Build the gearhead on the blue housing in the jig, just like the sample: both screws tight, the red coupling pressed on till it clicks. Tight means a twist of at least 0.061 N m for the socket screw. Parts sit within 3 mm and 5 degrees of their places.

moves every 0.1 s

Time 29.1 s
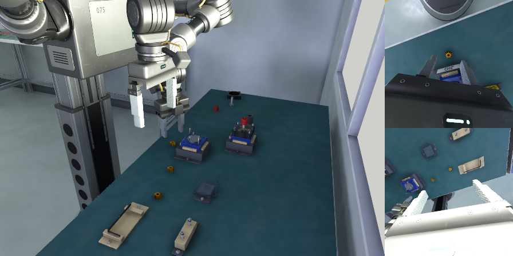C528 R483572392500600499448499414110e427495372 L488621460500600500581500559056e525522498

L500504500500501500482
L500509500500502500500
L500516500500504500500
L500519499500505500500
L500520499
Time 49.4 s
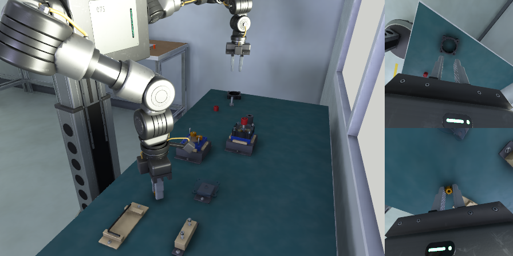C528 R482629391500600499537499407019e437525370 L559599577500600500599500490026e530512627

R505474514500498500500e505481504
R511473526500496500500e514482509
R516478539500495500500e525486516
R521482550500493500500e534488523
R522484556500492501500e539490528
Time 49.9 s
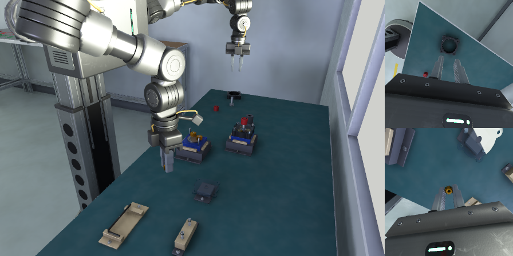C528 R488618408501600499545499411019e445517375 L559599577500600500599500490026e530512627

R522484557500492501500e539491531
R522483558501492500500e538490535
R521484557501492500500e536490537
R521486554500492500500e534491538
R519490549500493500500e530495537
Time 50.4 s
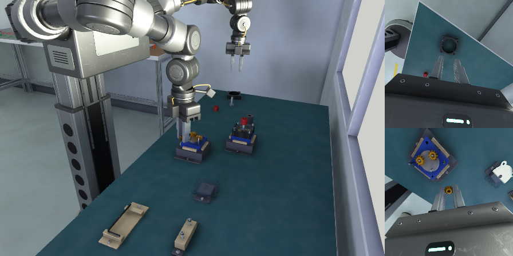C528 R499610435500600499556499417019e463513392 L559598577500600500599500490026e530512627

R516497540500494500500e524499531
R511504527
R506509515501498499500
R502511506
R499508501
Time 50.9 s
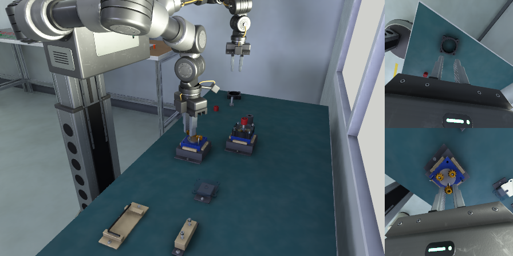C528 R503613445500600500560499420019e471515402 L559599577500600500599500490026e530513627

R499504500500500500500
hold
hold
hold
R500500499
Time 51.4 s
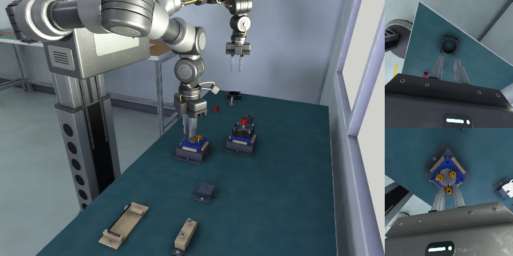C528 R503614445500600500560499420019e471516402 L559599577500600500599500490026e530513627

R500501499
R500502500500501500500
R500504500
R500505500
R500505500
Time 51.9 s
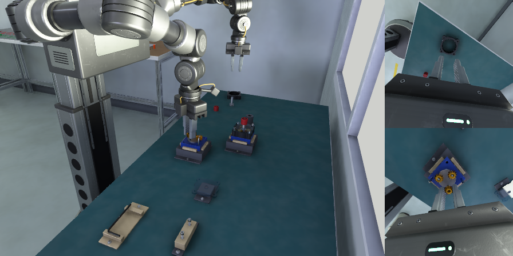C528 R503615445500600500559499420019e471517402 L559599577500600500599500490026e530513627

R500505500
R500505500
R500506500
R500505500
R499505500
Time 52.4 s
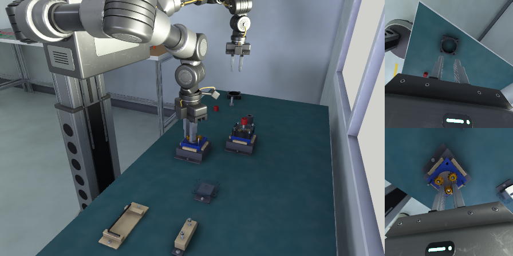C528 R503618445500600500559500419019e472519402 L559599577500600500599500490026e530513627

hold
hold
R500500499
hold
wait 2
R499500500500500500514 L500500500500500500540
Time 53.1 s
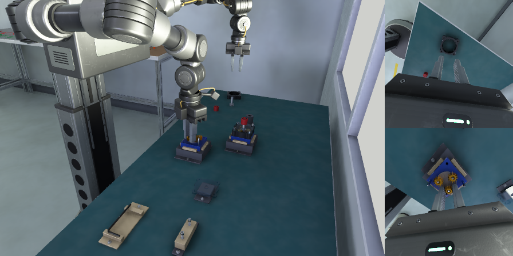C528 R503618445500600500559500420019e472519402 L559599577500600500599500490026e530513627

R499500500500500500507 L500500500500500500540
L500500500500500500540
L499500499500500500540
R500500500 L499500500500500500540
L500499500500500500531
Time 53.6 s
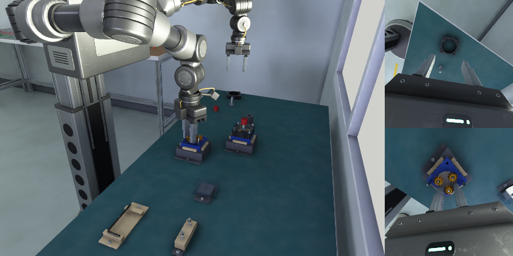C528 R503618445500600500559500419026e472519402 L559599577500600500599500490071e530513627

L500499500
hold
R500499500
R500496500 L500497500
R500492500 L500494500
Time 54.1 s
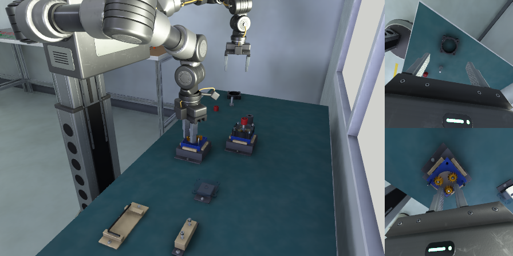C528 R503618445500600500559500420026e472519402 L559598577500600500599500490088e530513627

R500484500 L500494500
R499477499 L500498500
R496473494 L501508500
R491475488499500500500e489477490 L501519500
R484480477 L501530501e505512497
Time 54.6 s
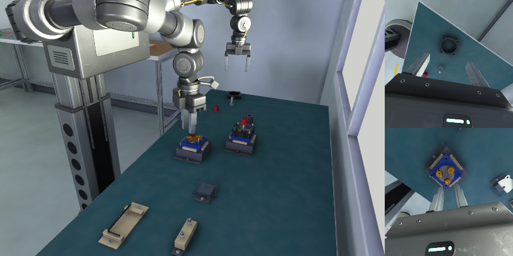C528 R501608443501600499559499419026e469511400 L559600577500600500599500490088e530513627

R477485468 L501537500e506517497
R470490459 L501538501e506520496
R467493455 L500532500500500499500e505518496
R465495452 L500523500e503514498
R465495452 L500515500e502511498
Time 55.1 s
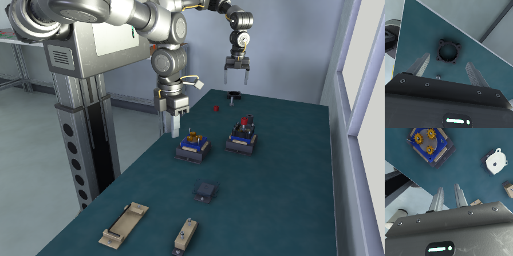C528 R488603424501600499559499420026e452506383 L560616577500600500599500490088e533521625

R465495453 Le501506499
R465495454
R466494453 L500500500
R466494454
R468495458e451499481
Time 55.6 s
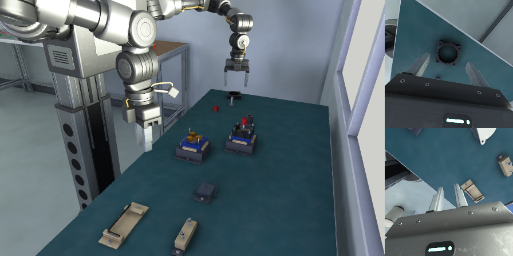C528 R471600401501600499559499420026e427505369 L560618577500600500599500490088e533522625

R472496464e457499486
R480497473e468499491
R487498482
R494498491
hold
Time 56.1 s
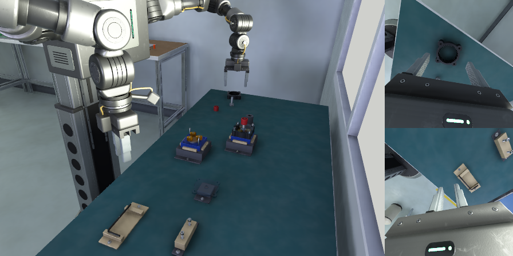C528 R462599389501600499559499420026e413505364 L560618577500600500599500490088e533523625

R500500500
hold
hold
L499505499
L499511499
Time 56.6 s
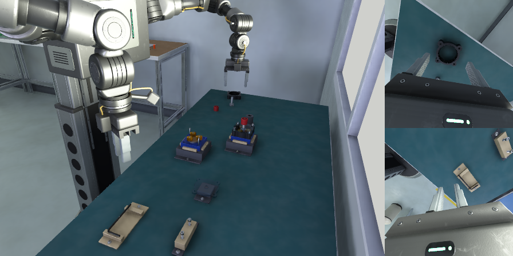C528 R462599389501600499559499420026e413505364 L560618577500600500599500490088e533523625

L499519499e504511496
L499524499500501500500e503516498
L498524500e503517497
L499520500
L500513499
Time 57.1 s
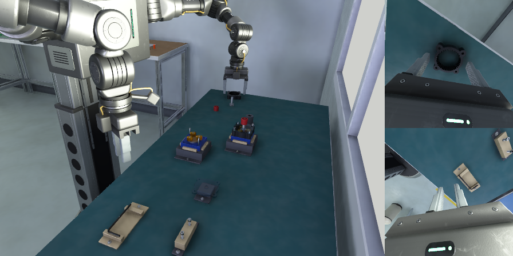C528 R462599389500600499559499420026e413505364 L559628577500600500599500489088e535529623

L499509499
L500504500
hold
hold
hold
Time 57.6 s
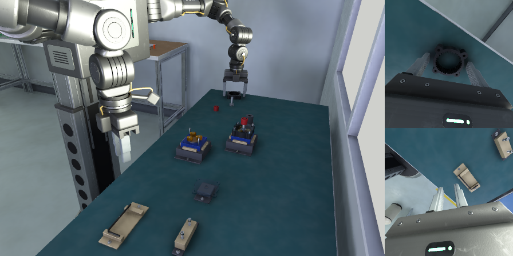C528 R462599389500600499559499420026e413505364 L559631577500600500599500489088e535530623

hold
L500500500500500500460
L500500500500500500460
L500500500500500500460
L499500500500500500460
L500500500500500500490
L500500500500500500490
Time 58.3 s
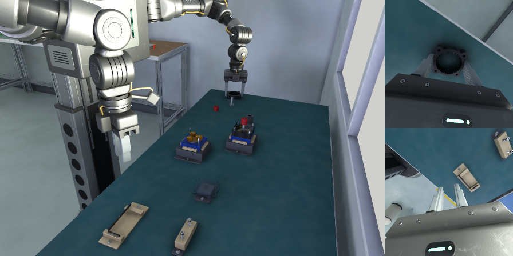C528 R462599389500600499559499420026e413505364 L559631577500600500599500489068e535530623

L500497500500500500490
L500494500
L500487498
L498479495
L495472487500501500500
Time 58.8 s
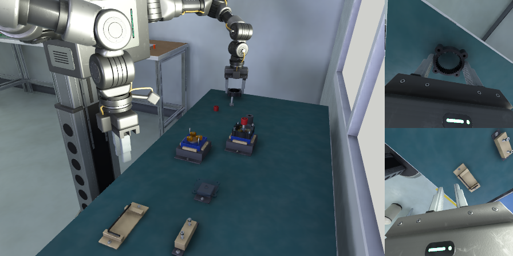C528 R462599390500600499559499420026e413505364 L559625576500600500599500489068e534528623

L490471477
L485474465500502500500
L481480454500503500500
L478486447501504500500
L477490444500504501500e526490452
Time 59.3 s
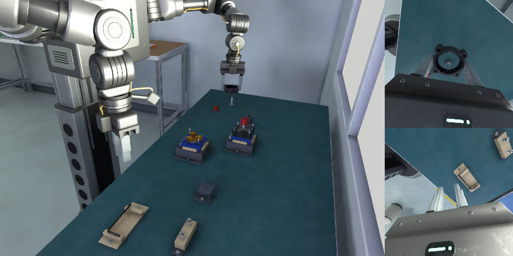C528 R462599389500600499559499420026e413505364 L551615556501600501599500484068e541524614

L477492443500504501500e525490447
L476493443500504500500e523491444
R499500500 L476494443500504500500e520494441
L477494443499504500500e516494440
L477495445500503500500e512495439
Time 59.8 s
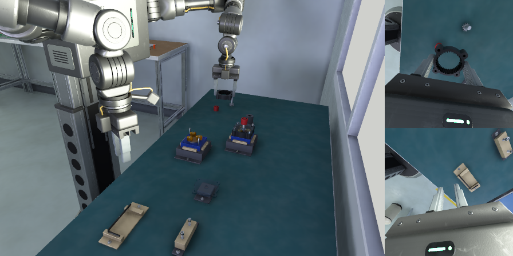C528 R462599389500600499559499420026e413505364 L540613529500600500598500478068e551520586

L476493444500504500500e507489434
L476493445500504500500e502484433
L477492444499504500500e498485436
L478494445499503500500e495492440
L477495444500504501500e491497439
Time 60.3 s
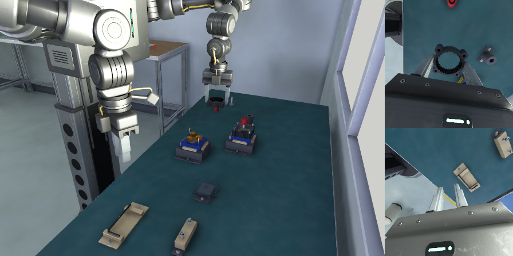C528 R462599389501600499559499420026e413505364 L528610502500600500596500472068e552515554

L478495444500504500500e487497440
L477493443500504500500e484496442
L477493444499503500500e481497446
L476492444499504500500
L477493444499504500500
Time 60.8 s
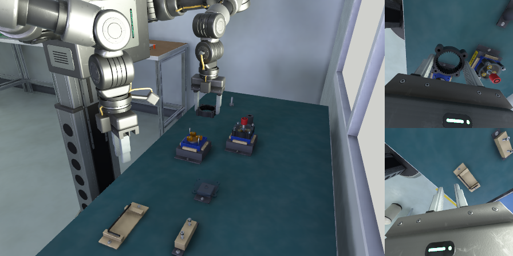C528 R462599389500600499559499420026e413505364 L517607475500600500594500466068e544514527

L477493444500504500500
L477496446500503500500
L478498449499503499500
L483502458499503499500
L488506470
